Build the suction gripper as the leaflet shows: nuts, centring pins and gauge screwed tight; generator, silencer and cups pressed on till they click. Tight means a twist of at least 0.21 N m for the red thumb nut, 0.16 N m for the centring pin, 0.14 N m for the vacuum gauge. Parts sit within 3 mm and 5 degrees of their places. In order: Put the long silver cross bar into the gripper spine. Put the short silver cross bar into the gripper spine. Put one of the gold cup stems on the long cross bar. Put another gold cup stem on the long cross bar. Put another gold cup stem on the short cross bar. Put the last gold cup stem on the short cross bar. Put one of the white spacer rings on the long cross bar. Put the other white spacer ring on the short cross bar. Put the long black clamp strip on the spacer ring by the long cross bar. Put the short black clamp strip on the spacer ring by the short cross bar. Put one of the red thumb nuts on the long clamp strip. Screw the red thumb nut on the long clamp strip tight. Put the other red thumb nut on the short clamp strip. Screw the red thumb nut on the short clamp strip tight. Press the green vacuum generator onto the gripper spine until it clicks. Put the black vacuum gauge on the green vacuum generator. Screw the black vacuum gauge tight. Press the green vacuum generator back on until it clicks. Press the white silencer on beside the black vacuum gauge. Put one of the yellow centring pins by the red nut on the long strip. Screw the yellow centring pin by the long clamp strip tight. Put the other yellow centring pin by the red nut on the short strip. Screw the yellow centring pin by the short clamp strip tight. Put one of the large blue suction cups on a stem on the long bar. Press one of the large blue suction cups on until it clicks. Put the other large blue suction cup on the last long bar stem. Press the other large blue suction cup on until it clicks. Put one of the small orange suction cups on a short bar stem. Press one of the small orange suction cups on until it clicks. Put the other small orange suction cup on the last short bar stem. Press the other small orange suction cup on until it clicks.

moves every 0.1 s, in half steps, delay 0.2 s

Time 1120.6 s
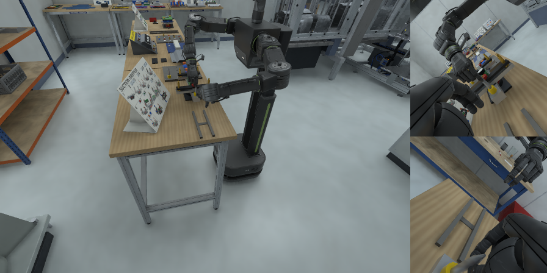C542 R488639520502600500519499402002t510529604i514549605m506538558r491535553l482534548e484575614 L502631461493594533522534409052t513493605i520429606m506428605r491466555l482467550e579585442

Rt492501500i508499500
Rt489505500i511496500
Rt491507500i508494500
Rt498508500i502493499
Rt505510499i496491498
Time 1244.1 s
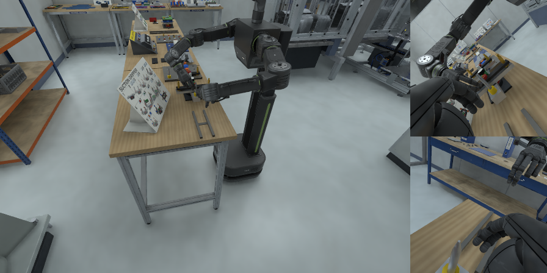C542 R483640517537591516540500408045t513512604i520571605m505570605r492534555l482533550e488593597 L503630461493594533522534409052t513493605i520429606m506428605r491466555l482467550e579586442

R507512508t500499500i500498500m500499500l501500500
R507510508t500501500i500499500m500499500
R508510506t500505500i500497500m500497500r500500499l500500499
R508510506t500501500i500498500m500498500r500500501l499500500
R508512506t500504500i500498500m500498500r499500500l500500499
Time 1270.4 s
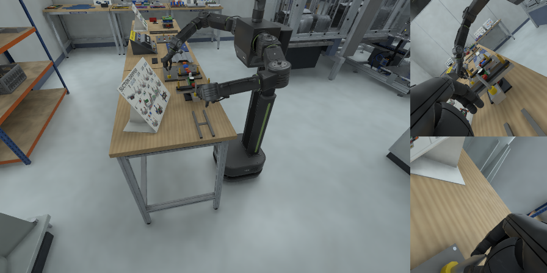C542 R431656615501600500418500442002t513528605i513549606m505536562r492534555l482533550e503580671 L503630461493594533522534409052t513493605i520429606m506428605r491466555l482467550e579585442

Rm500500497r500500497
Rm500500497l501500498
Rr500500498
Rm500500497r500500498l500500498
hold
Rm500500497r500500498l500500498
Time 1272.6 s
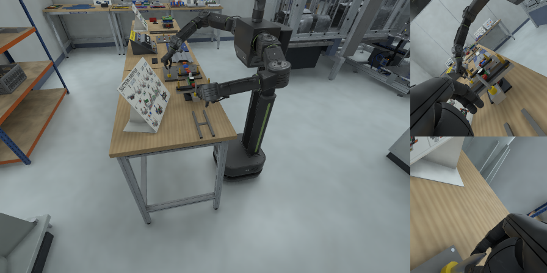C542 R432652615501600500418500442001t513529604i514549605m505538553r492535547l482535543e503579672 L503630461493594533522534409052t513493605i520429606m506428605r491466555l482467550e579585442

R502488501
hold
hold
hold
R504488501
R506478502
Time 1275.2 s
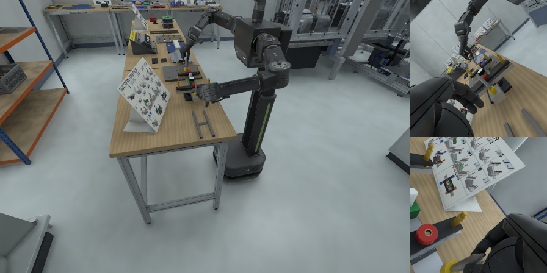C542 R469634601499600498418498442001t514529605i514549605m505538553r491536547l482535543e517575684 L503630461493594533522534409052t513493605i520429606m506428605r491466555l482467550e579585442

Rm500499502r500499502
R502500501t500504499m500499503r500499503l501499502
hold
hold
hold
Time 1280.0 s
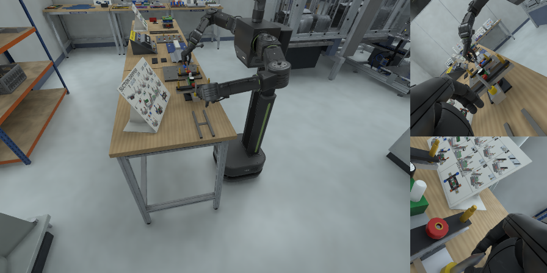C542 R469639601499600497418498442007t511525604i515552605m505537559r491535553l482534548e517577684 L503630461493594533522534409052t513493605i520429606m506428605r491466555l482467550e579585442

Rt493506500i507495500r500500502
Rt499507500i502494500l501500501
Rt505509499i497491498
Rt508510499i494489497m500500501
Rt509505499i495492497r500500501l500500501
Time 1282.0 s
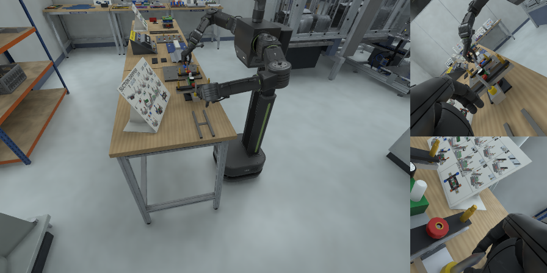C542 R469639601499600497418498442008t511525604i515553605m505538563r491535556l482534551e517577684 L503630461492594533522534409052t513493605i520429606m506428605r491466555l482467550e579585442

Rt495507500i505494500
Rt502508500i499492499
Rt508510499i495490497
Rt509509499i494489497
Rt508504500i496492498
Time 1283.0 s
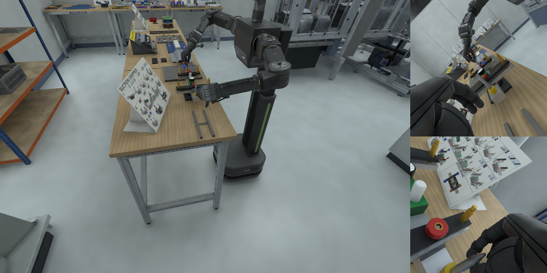C542 R469639601499600496418498442000t507533604i519547606m505538563r491535556l482534551e517577684 L503630461493594533522534409052t513493605i520429606m506428605r491466555l482467550e579585442

Ri498491496
Rt507507497
hold
Rt503494501i498504500
Rt502491501i498507500
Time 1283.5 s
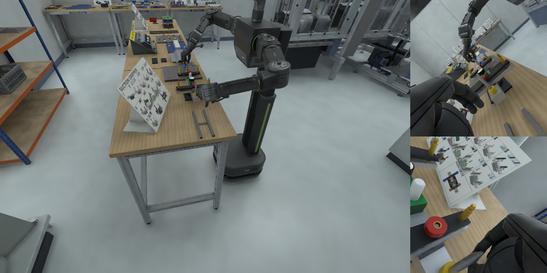C542 R469640602499600497418498442000t511533603i514547605m505538563r491535556l482534551e517577684 L502630462493594533522534409052t513493605i520429606m506428605r491466555l482467550e579585442

Rt501491501i500506500
Rt496496500i504503500
Rt491501500i508499500
Rt490505500i510496500
Rt493506500i507494500
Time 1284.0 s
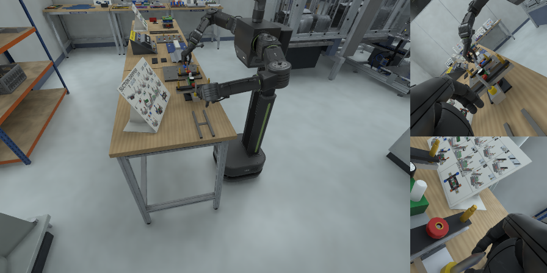C542 R469639601499600497418498442008t508525604i517553605m505538563r491535556l482534551e517577684 L503630461492594533522534409052t513493605i520429606m506428605r491466555l482467550e579585442

Rt500507500i502493500
Rt506509499i496490498
Rt509510499i494489497
Rt508505499i495492497
hold
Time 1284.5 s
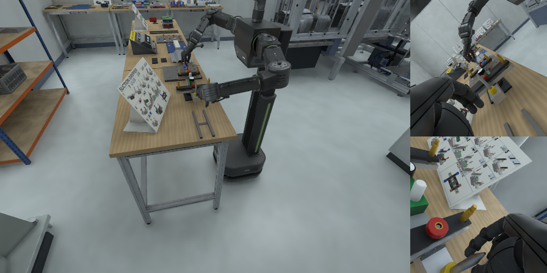C542 R469639601499600497418498442000t506534604i522546605m505538563r491535556l482534551e517577684 L503630461493594533522534409052t513493605i520429606m506428605r491466555l482467550e579585442

Rt507503499i497493497
Rt507504499
Rt507504498i496492496
Rt508505498
hold
Rt508506498i499491497
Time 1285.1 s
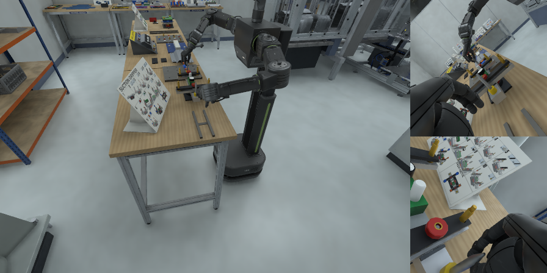C542 R469639601499600497418497442000t508534603i516547605m505538563r491535556l482534551e517577684 L502630461493594533522534409052t513493605i520429606m506428605r491466555l482467550e579585442

hold
Rt504494501i498503500
Rt503490501i498506500
Rt503490501
Rt499494500i502504500
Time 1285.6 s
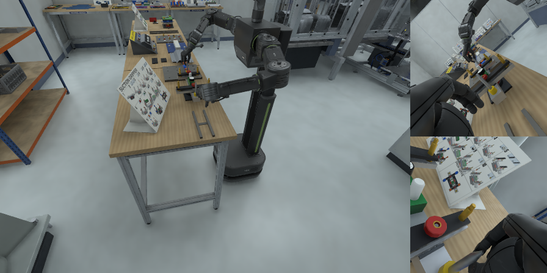C542 R469639601499600496418498442001t511530604i514549605m505538563r491535556l482534551e517577684 L502630462493594533522534409052t513493605i520429606m506428605r491466555l482467550e579585442

Rt493499500i507500500
Rt490503500i510497500
Rt490506500i509495500
Rt496507500i503494500
Rt504509500i498492499
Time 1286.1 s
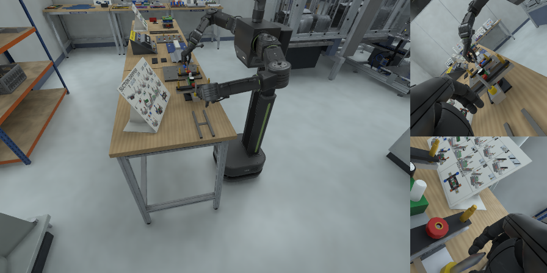C542 R469639601499600497418498442004t503527604i523550605m505538563r491535556l482534551e517577684 L503630461493594533522534409052t513493605i520429606m506428605r491466555l482467550e579585442

Rt509510499i495489497
Rt510506499i495491497
hold
hold
Rt507504499i497493497
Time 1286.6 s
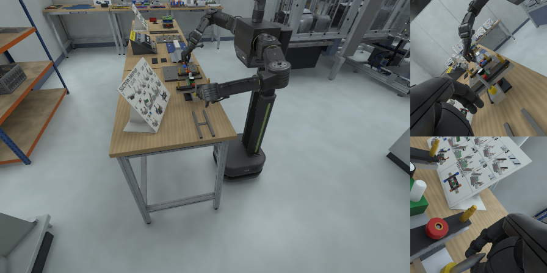C542 R469639601499600497418498442000t507534604i520546606m505538563r491535556l482534551e517577684 L503630461493594533522534409052t513493605i520429606m506428605r491466555l482467550e579585442

Rt507505498i496492496
Rt508505498
hold
Rt508506498i498491497
hold
Rt504495501i498502500
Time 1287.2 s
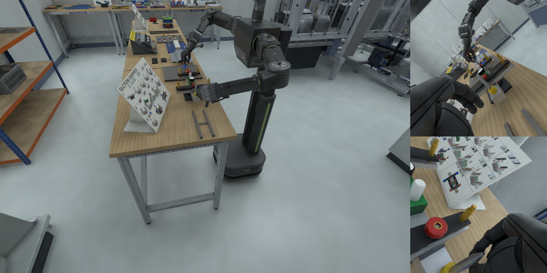C542 R469640601499600497418498442000t509533604i516547605m505538563r491535556l482534551e517577684 L502630461493594533522534409052t513493605i520429606m506428605r491466555l482467550e579585442

Rt503492501i499505500
Rt503491501i499507500
Rt500494500i501504500
Rt495498500i505502500
Rt491502500i509498500
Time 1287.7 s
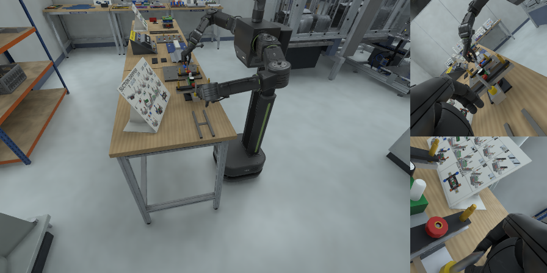C542 R469639601499600497418497442006t513526604i513552605m505538563r491535556l482534551e517577684 L503630461492594533522534409052t513493605i520429606m506428605r491466555l482467550e579585442

Rt490505500i510495500
Rt494506500i506494500
Rt500508499i500492499
Rt506510499i495490498
Rt508510499i494489497
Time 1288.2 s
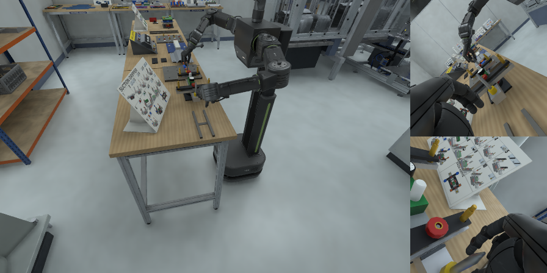C542 R469639601499600497418498442001t502529604i524548605m505538563r491535556l482534551e517577684 L503630461493594533522534409052t513493605i520429606m506428605r491466555l482467550e579585442

Rt508504500i495492498
Ri497493497
Rt507503499i497493497
Rt507504498i497493496
Rt507504498i497492496
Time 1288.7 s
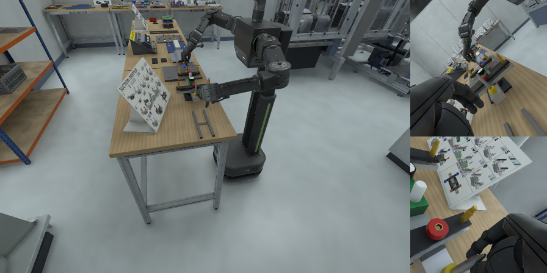C542 R469639601499600497418497442000t507535604i520546606m505538563r491535556l482534551e517577684 L503631461493594533522534409052t513493605i520429606m506428605r491466555l482467550e579585442

Ri497492496
Rt507504498
hold
hold
Rt503492501i499503500
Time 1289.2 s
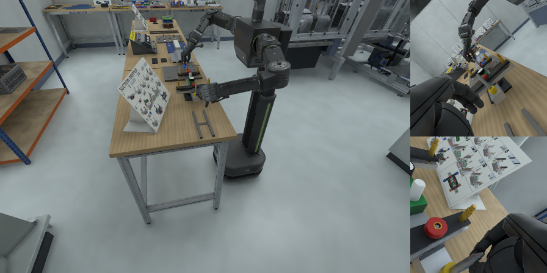C542 R469639601499600497418498442000t510535603i514547605m505538563r491535556l482534551e517577684 L502630461493594533522534409052t513493605i520429606m506428605r491466555l482467550e579585442

Rt503489501i499507500
Rt502490501
Rt497495501i503504501
Rt491500501i507499501
Rt489504500i510496500
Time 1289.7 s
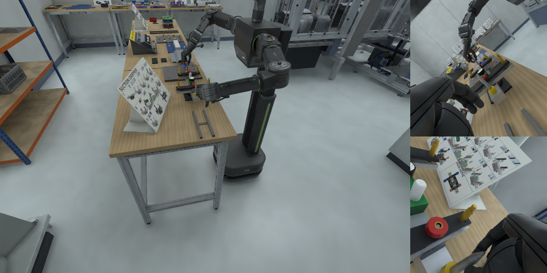C542 R469639601499600497418497442007t513525604i513553605m505538563r491535556l482534551e517577684 L503630461492594533522534409052t513493605i520429606m506428605r491466555l482467550e579585442

Rt492506500i507494500
Rt498507499i502493499
Rt505509499i497491498
Rt509510499i495489497
Rt509506500i495492498
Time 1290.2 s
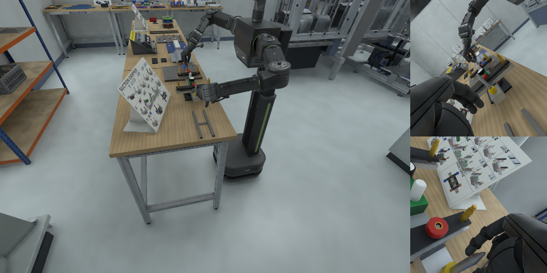C542 R469639601499600497418498442000t502531604i523547605m505538563r491535556l482534551e517577684 L503630461493594533522534409052t513493605i520429606m506428605r491466555l482467550e579585442

hold
Rt507504499
Rt508504498i497492496
Rt508505498i497492496
Rt508505498i497491496
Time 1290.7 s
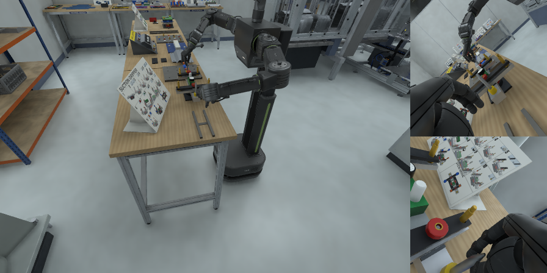C542 R469639601499600497418497442000t507534604i519547606m505538563r491535556l482534551e517577684 L503630461493594533522534409052t513493605i520429606m506428605r491466555l482467550e579585442

Rt507505497i497491496
Rt508506497
hold
Rt504494501i499502500
Rt503491502i499506501
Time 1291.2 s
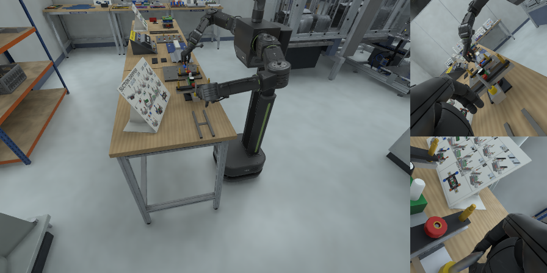C542 R469640601499600497418498442000t510534603i514547605m505538563r491535556l482534551e517577684 L502630461493594533522534409052t513493605i520429606m506428605r491466555l482467550e579585442

Rt503490501i499507500
Rt499494501i502504500
Rt494499500i506501500
Rt490503500i510497500
Rt490506500i509495500
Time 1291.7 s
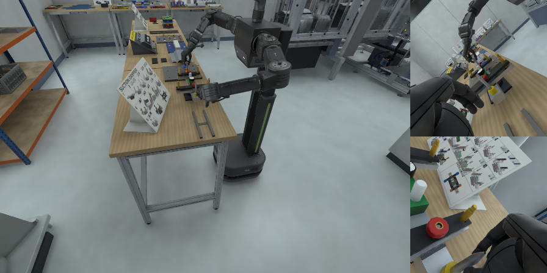C542 R470639601499600497418497442008t512524604i514553605m505538563r491535556l482534551e517577684 L503630461492594533522534409052t513493605i520429606m506428605r491466555l482467550e579585442

Rt495506500i505494500
Rt502508500i499492499
Rt508510499i495490498
Rt509510498i494489496
Rt507504499i495492497
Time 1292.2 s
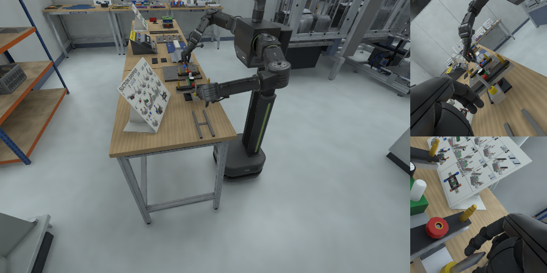C542 R469639601499600497418498442000t504532605i523546606m505538563r491535556l482534551e517577684 L503630461493594533522534409052t513493605i520429606m506428605r491466555l482467550e579585442

Rt507503499i496493497
hold
Rt508505498i497493496
Ri497492496
Rt508506497i497492496
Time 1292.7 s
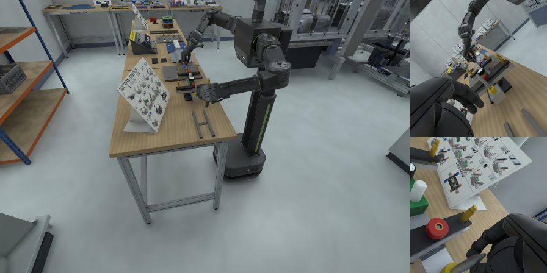C542 R469639601499600496418498442000t507533604i519547606m505538563r491535556l482534551e517577684 L503630461493594533522534409052t513493605i520429606m506428605r491466555l482467550e579585442

Rt508507497
Ri498491497
hold
Rt503494501i498504500
Rt503491501i499507500
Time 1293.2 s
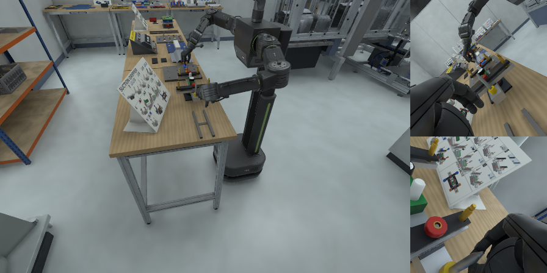C542 R469640601499600497418498442000t510533603i514547605m505538563r491535556l482534551e517577684 L502630462493594533522534409052t513493605i520429606m506428605r491466555l482467550e579585442

Rt501491501i500506500
Rt496496500i504503500
Rt491501500i508499500
Rt490504500i510496500
Rt493506500i507494500
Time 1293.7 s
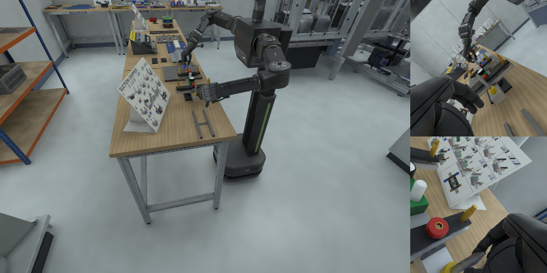C542 R469639601499600497418498442008t510525604i515553605m505538563r491535556l482534551e517577684 L503630461492594533522534409052t513493605i520429606m506428605r491466555l482467550e579585442

Rt499507500i501493500
Rt506509499i496491498
Rt509510499i494489497
Rt509505499i496492497
hold
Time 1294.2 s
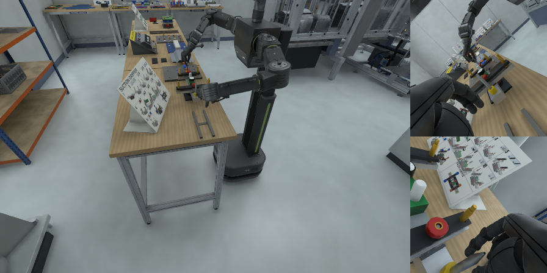C542 R469639601499600496418497442000t505534604i522547606m505538563r491535556l482534551e517577684 L503630461493594533522534409052t513493605i520429606m506428605r491466555l482467550e579585442

Ri497493497
Rt507504499
Rt507504498i496492496
Rt508505498
Ri497491497
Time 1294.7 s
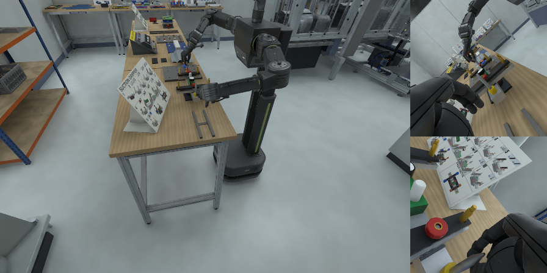C542 R469639601499600496418497442000t507534604i518547606m505538563r491535556l482534551e517577684 L503630461493594533522534409052t513493605i520429606m506428605r491466555l482467550e579585442

Rt508506498i498491497
hold
Rt504494501i499503500
Rt503490501i499506500
Rt502490501i499507500
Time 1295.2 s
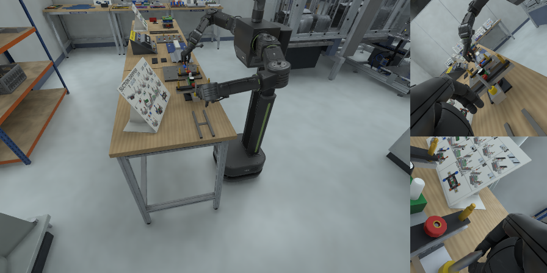C542 R469640602499600497418497442000t510534603i514547605m505538563r491535556l482534551e517577684 L502630462493594533522534409052t513493605i520429606m506428605r491466555l482467550e579585442

Rt498494500i502504500
Rt493499500i507501500
Rt490503500i510497500
Rt491505500i509495500
Rt497507500i504494500
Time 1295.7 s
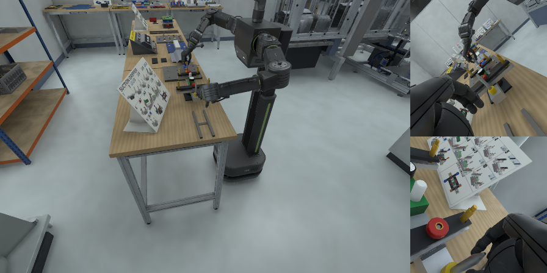C542 R469639601499600497418498442007t506525604i519552605m505538563r491535556l482534551e517577684 L503630461493594533522534409052t513493605i520429606m506428605r491466555l482467550e579585442

Rt504509500i498491499
Rt508510499i494489497
Rt509506499
Ri496492497
Rt507504499i497493497
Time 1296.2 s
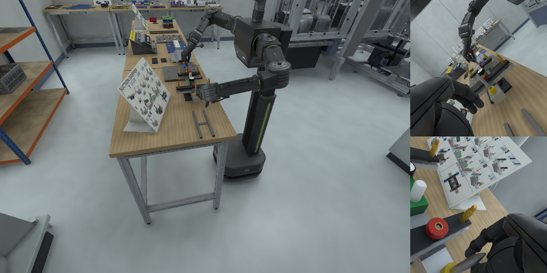C542 R469639601499600497418498442000t506534604i521546606m505538563r491535556l482534551e517577684 L503630461493594533522534409052t513493605i520429606m506428605r491466555l482467550e579585442

Rt507505499
Rt507505498i496492496
Rt508505498
Ri497491496
Rt508506498
